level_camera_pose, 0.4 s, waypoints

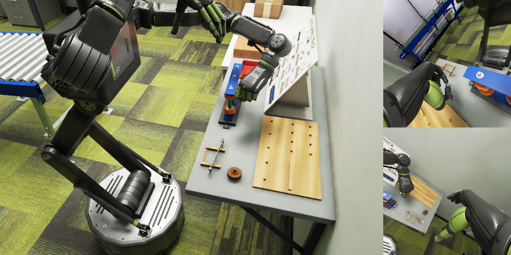R 4 318 706, 0 100 0, 96 0 -27, 96, tips 15 -12 123, 21 106 124, 4 106 125, -13 107 122, -28 104 102. L 170 657 870, -10 100 1, 76 7 65, 2, tips 18 -34 106, 19 -58 108, 7 -45 63, -10 -43 56, -22 -42 50. Base. Camera 1599, -2 67 75, 100 3 0
R501579427500600500596500473096t500500500i500500500m500500500r500500500l500500500 L542664468490600501576507565002t500500500i500500500m500500500r500500500l500500500 B500500500

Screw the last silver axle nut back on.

L541655471491600498549506587000t500495497i501505497m500501500
